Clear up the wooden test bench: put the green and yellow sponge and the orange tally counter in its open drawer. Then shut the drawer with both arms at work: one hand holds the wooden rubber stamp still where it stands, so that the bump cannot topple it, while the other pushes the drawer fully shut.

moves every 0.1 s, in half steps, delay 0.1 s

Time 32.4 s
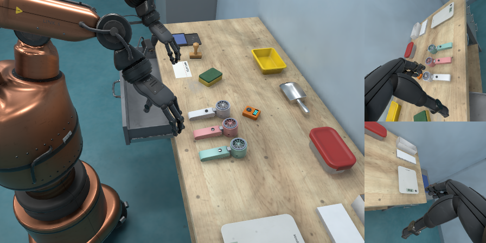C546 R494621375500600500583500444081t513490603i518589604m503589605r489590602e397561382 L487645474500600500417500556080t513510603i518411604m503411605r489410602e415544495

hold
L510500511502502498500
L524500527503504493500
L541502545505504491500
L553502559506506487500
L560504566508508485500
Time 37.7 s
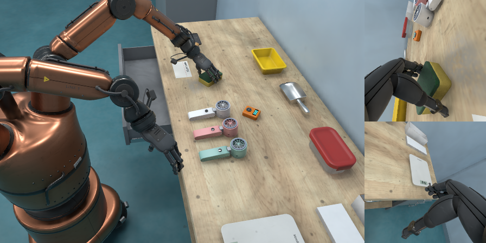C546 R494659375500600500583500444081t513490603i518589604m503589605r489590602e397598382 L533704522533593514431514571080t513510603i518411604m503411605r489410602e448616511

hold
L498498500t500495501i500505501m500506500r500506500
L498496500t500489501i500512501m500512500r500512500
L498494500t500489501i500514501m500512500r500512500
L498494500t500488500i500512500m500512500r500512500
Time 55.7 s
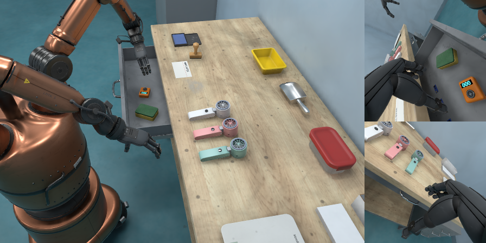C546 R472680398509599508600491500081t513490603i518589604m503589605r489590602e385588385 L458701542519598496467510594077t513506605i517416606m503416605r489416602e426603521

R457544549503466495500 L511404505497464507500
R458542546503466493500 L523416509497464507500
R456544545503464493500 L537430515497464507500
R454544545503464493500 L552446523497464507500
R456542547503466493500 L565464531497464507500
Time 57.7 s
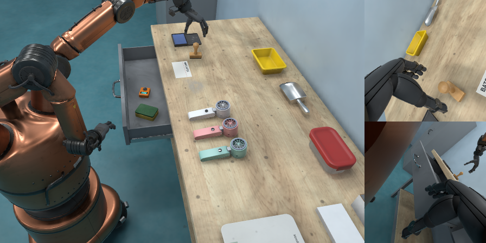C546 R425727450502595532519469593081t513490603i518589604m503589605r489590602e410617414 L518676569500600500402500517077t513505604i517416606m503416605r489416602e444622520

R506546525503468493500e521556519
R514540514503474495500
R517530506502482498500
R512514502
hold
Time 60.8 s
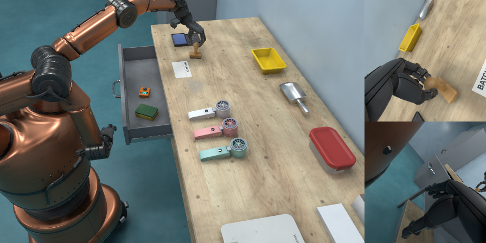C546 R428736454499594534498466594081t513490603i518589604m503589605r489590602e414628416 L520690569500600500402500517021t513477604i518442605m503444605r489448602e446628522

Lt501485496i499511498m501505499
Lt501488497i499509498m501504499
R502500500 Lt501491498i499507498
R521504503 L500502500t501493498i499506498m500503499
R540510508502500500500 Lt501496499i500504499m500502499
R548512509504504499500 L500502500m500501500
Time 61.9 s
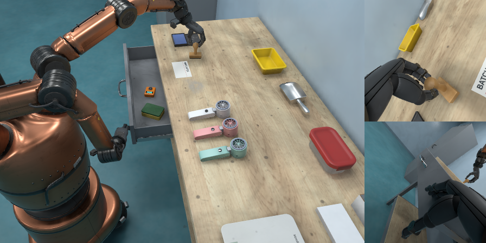C546 R447739459508590542512457590081t513490603i518589604m504590605r493590602e418639413 L520690569500600500402500517022t513478604i518442605m503444605r489449602e446629522

R576508523517534493500r496501500 Lt501484496i499510498
R576506523518534495500r496501500 Lt501482495i500511497m501505499
R574506524518534495500r495501500 L500502500
R574508524518532495500 Lt501485496i500510498m501504499
R580508523514526496500r494501500 Lt501487497i499508498
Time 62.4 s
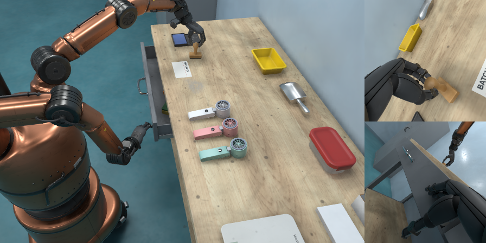C546 R467741466526582551534443574081t513490603i518589604m504590605r492589602e420651410 L520690569500600500402500517022t513478604i518443605m504444605r489449602e446629522

R586506522510522497500 Lt501489497i499507498
R580504521508518497500r494501500 Lt500491498m500503499
R565502517506514499500r493502499 Lt500492498i499506499
R546500511504508499500 Lt500492498m500502499
R533500507r497502499
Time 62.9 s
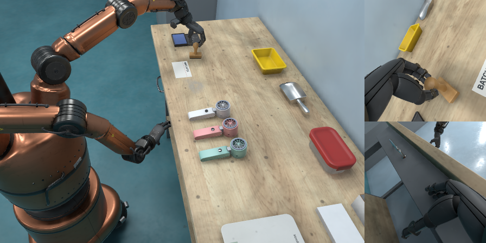C546 R486742472536577553543436564081t513490603i518589604m503590605r488589602e419662412 L520690569500600500402500517023t513478604i518442605m503444605r489449602e446628522

R527500506r498502500
R521500507
R513500504r503499500 Lt501490498i500507498m500503499
Lt501491498
Rr501503499 Lt501492498i500506498
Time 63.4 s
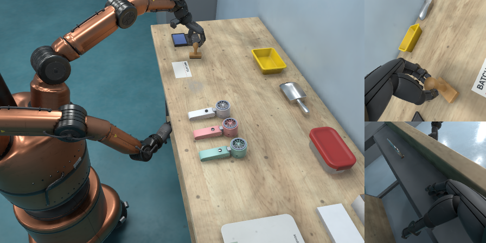C546 R492742473537576553543435563081t513490603i518589604m503590605r489588603e418669414 L519690569500600500402500517023t513478604i518442605m503444605r489449602e446629522

Rr500504499 Lt501490498i499507498
R496500501 L500500500t501491498i499506499
R477500497r499505499 L500498500t500497500i500502500m500501500
R454500492 L500494500t500501500i500499500m500499500r500499500
R429498486r500500501 L498480500t500503500i500497500m500497500r500496500
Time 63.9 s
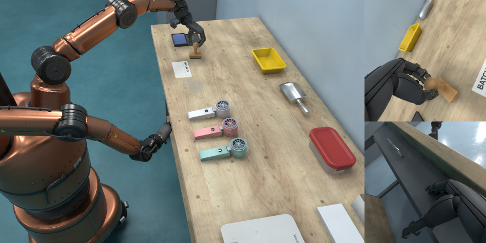C546 R489742473537576553544435563081t513490603i518589604m503590605r489592602e419664413 L520690569500600500402500517024t513479605i518442605m503444605r489449602e446628522

R415498482r500498501e507444491 L498462500t500505500i500495500m500495500r500494500
R413498482 L491444493t500517500i500484500m500483500r500480500
R419500484 L482436484t500521500i500480500m500478500r500474500
R435500485 L468442474
R454500490 L459454468r500488499
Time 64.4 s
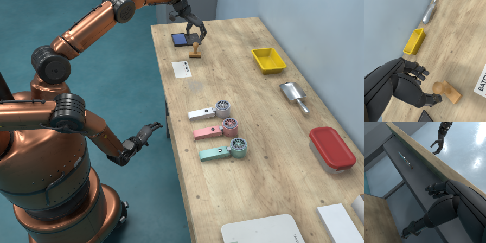C546 R470742469537576553544436563081t513490603i518589604m503590605r489591602e420654410 L518679568500600500402500517053t513494605i518427606m503428605r489430603e444620519

R477500495 L461468471t500503500
L471480480500500500500
L484492490
hold
hold
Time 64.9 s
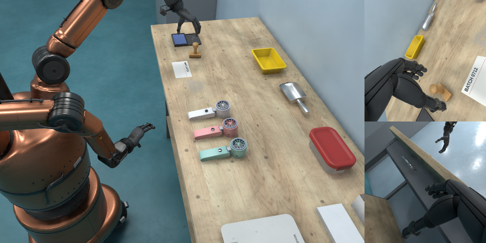C546 R464742467537576553544436563081t513490603i518589604m503590605r489590602e420652409 L509672562500600500402500517070t513503605i518419605m503419605r489419602e438606513

L500498500
hold
hold
hold
hold
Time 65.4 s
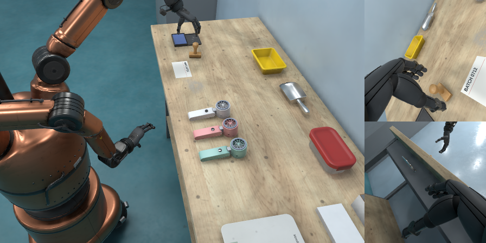C546 R464742467537577553544436563081t513490603i518589604m503590605r489590602e420652409 L509672562500600500402500517070t513502605i518419605m503419605r489419602e438606513

hold
hold
hold
hold
hold
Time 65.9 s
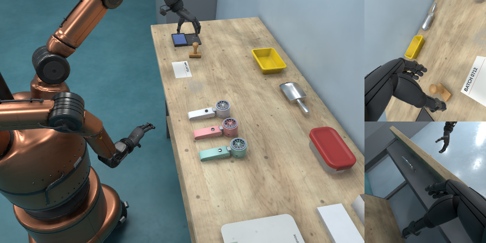C546 R464742467537577553544436563081t513490603i518589604m503590605r489590602e420652409 L509672562500600500402500517070t513502605i518419605m503419605r489419602e438606513

done
